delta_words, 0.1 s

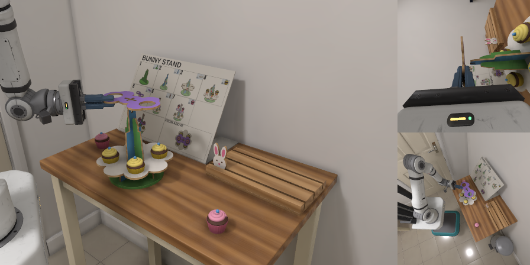R -239 321 887, 100 0 9, 0 100 -1, 5. Base. Camera 553, 0 42 91, 100 0 0

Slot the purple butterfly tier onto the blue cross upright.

R down 10 away 1 tipaway 0 close 5 B500500500
